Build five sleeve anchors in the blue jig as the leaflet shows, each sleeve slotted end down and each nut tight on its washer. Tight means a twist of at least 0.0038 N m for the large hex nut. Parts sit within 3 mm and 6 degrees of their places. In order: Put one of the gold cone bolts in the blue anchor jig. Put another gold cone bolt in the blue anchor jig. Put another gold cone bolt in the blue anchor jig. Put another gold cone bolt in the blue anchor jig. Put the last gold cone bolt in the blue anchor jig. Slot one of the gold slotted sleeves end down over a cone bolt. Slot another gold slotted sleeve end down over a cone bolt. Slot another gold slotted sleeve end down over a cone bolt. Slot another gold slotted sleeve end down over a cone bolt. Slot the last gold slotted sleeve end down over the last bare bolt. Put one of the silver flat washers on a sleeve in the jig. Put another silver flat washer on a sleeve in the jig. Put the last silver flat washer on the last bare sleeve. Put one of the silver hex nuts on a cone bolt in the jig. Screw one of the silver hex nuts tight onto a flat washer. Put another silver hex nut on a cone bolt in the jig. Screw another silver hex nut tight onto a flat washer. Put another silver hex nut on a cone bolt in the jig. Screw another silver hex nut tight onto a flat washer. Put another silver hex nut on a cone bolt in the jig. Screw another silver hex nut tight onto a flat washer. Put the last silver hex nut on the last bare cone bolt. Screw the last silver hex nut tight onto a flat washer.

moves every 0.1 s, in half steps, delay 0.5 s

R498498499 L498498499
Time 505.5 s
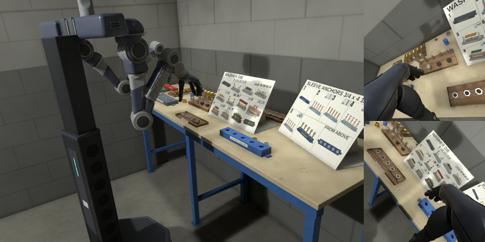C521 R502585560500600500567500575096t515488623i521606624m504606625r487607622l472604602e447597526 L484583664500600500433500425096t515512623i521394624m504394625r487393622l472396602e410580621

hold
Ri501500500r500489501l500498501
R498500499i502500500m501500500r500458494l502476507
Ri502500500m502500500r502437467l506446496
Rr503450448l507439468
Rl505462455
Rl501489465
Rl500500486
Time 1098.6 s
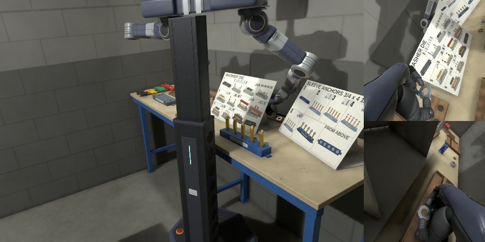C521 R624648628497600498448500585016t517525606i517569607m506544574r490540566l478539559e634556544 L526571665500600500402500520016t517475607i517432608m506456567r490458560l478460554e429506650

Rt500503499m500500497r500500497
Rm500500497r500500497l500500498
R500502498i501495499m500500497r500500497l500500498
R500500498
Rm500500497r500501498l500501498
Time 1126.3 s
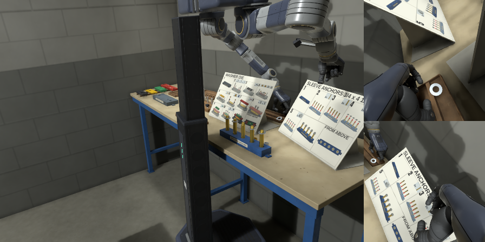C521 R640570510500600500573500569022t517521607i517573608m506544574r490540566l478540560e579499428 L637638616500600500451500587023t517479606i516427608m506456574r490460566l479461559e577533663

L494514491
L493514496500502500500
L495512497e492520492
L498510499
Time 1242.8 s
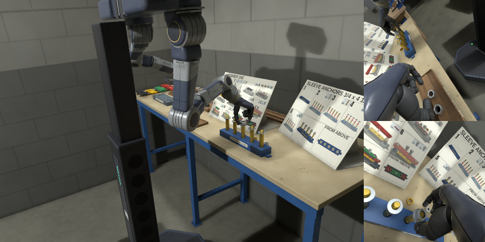C521 R566618546501600500595499532024t515519624i515575625m507543571r490541561l478540555e496581473 L500623636500600500452500588019t517477607i517429608m506457574r490460566l479461559e430541627

R496500499500416500500r500501501
R498498499502410501500
R501498498502406501500
R503498497500404502500
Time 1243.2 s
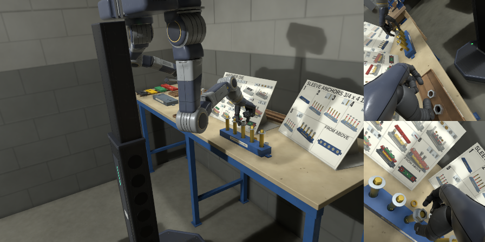C521 R566618546500600499579500562025t515519624i515575625m506543574r490540564l478540559e504581464 L500623636500600500452500588019t517477607i517429608m506457574r490460566l479461559e430541627

R500498498500402502500
R498496499500398502500
R496496499500398502500
R496496499500398502500
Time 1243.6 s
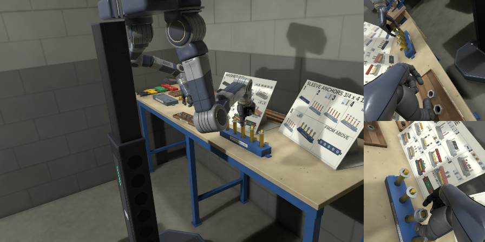C521 R565618546501600499525501597025t515519624i515575625m506543574r490540566l479539560e522576454 L500623636500600500452500588019t517477607i517429608m506457574r490460566l479461559e430541627

R497498497500398502500
R499498496500398502500
R500498498500400500500t500501500i500498500e534450601
R499498496500408500500t500502500
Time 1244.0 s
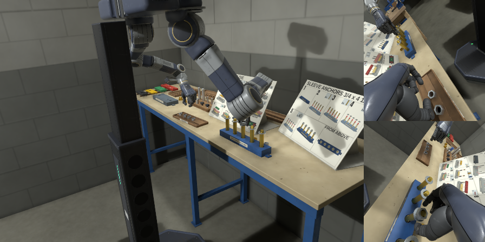C521 R566618546501600499452502588025t515519624i515575625m506543574r490540566l479539560e549564456 L501623636500600500452500588019t517477607i517429608m506457574r490460566l479461559e430541627

R499498496500418500500t500506499i500494499m500500499r500500499l500500498
R497500497500444500500t500503500i500497500m500500501r501500500l500500499
R499498496500478500500t500503500i500496500m500501500r500500499
Rt500498501i500501501m500500501r500500501l500500501
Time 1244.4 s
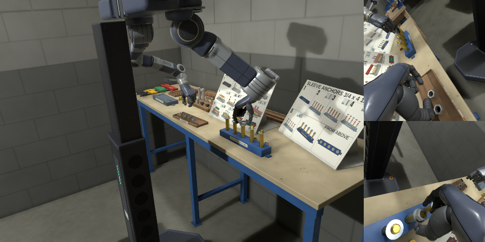C521 R566618546500600500402500519025t515519624i515575625m506543574r490540566l479539560e564550479 L501623636500600500452500588019t517477607i517429608m506457574r490460566l479461559e430541627

Rt500501500i500498500
R499500496t500499500i499500500
hold
Rt500504500i500495500
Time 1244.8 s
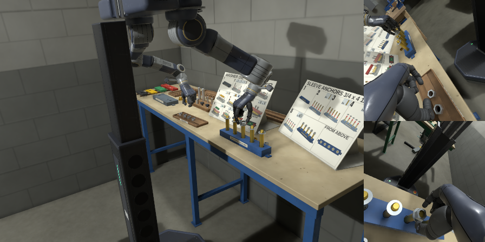C521 R565618546500600500405500469019t515523624i515571625m506543574r490540565l479539559e565546490 L500623636500600500452500588019t517477607i517429608m506457574r490460566l479461559e430541627

hold
Ri500494500
Rt500504500i500494500
Ri500494500
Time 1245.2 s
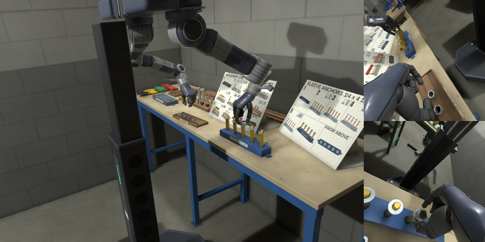C521 R566618546500600500405500468019t515523624i515571625m506543574r490540566l479539560e565546490 L501623636500600500452500588019t517477607i517429608m506457574r490460566l479461559e430541627

Rt500501500i501494500
Rt500503499i500496498r500500499
Rt501508498i501492497m500500498r500500498l500501498
Rt501513497i501489496m500500497r500500497l501500497
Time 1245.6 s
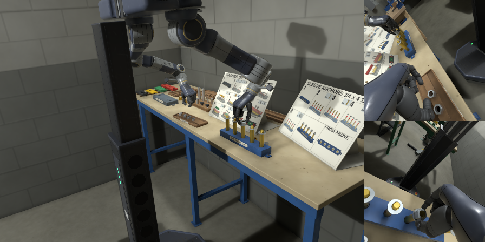C521 R566618546500600500405500468012t515527624i515565626m506543574r490540566l479539560e565546490 L500623636500600500452500588019t517477607i517429608m506457574r490460566l479461559e430541627

Ri502490497r500500497l501500497
R500498498500506500500i502489497m500500497r500500497l501500497
R500500498500522500500m500500497r500500497
R499500496502542500500m500500497r500500497l500500498e502510465
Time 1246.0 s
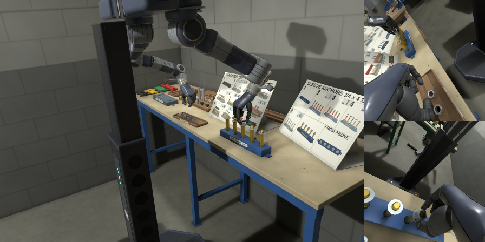C521 R566618546500600500405500468010t515527624i515562625m506543574r490540565l479539559e565546490 L500623636500600500452500588019t517477607i517429608m506457574r490460566l479461559e430541627

R499500496502558500500m500500497r500500497l500500498
R499500496500570500500
R500502498500580500500m500500497r500501497l500501498e485534426
R500500498502584500500
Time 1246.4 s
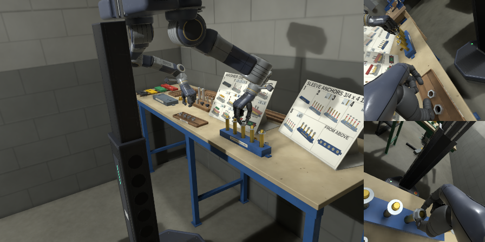C521 R566618546500600499404500472009t515528624i516562625m506543571r490540562l479539556e565546490 L500623636500600500452500588019t517477607i517429608m506457574r490460566l479461559e430541627

R499500496502584500500m500500497l500501498
R500502498500586500500
R500502498500586500500m500501498r499501499l500501499e444540435
R499502496500586500500
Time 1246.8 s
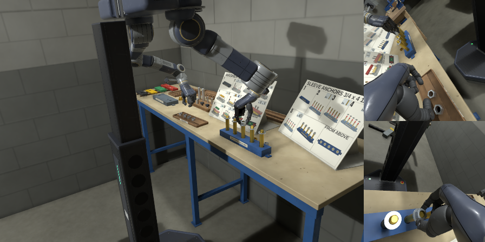C521 R566618546501600499402501519009t515528624i516562625m506544567r490540559l479539553e563551479 L500623636500600500452500588019t517477607i517429608m506457574r490460566l479461559e430541627

R499502496500586500500
R499502496500584498500t502511497m500501499r500502499
R499502496500584498500
R499504496500586500500
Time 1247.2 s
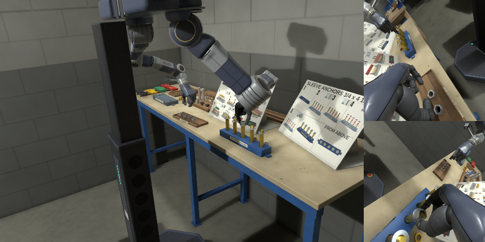C521 R566618546500600499434501576009t515528624i516562625m506544564r490541557l479541551e555560462 L500623636500600500452500588019t517477607i517429608m506457574r490460566l479461559e430541627

R497504497500586500500
R497504497500584498500e376538551
R497504497498584499500
R499502496498580500500
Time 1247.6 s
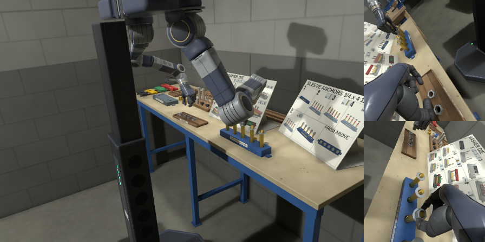C521 R566618546500600500503500600010t515528624i516562625m506545563r490543556l478541551e533572451 L500623636500600500452500588019t517477607i517429608m506457574r490460566l479461559e430541627

R499502496498570500500
R497502495498558500500
R497502495498548500500
R495502497498538499500t501507498i501493498
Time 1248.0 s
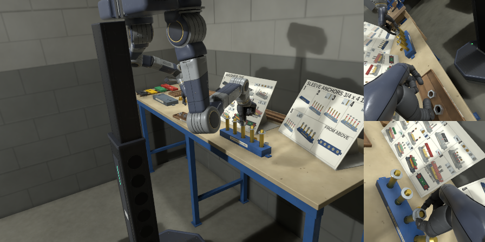C521 R566618546500600501557499582010t516529624i516562625m506545563r490543556l478541551e513579458 L500623636500600500452500588019t517477607i517429608m506457574r490460566l479461559e430541627

R495502497500520498500t500502500i500498500
Rt500499500i500501500
Rt500498500i500502500
Rt500497500i500503500
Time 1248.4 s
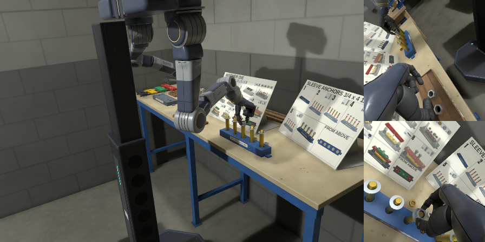C521 R567618546500600500591500540010t516529624i516562626m506545563r490543556l478541551e499581470 L501623636500600500452500588019t517477607i517429608m506457574r490460566l479461559e431541627

Rt500495500i500507500m500500501r500499501l500500501
Rt500491500i500511500m500498504r500498504l500500503
Rt500493500m500499506r500499503l500499503
Rt500497500m500500506r500498506l501498505
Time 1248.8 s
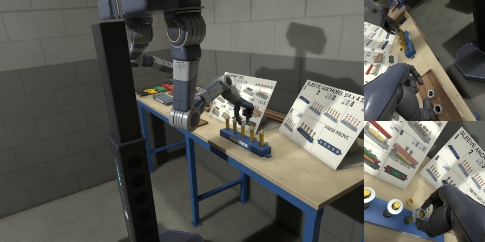C521 R566618546501600500595499532012t516527624i516564626m506545563r490543556l478541551e497581473 L500623636500600500452500588019t517477607i517429608m506457574r490460566l479461559e430541627

Rm500500506r500500504l500499503
R499498496500492500500m500499505r500500504l500500503
R499498496500468500500m500499504r500500502l500500502
R499498496500444500500r500500502
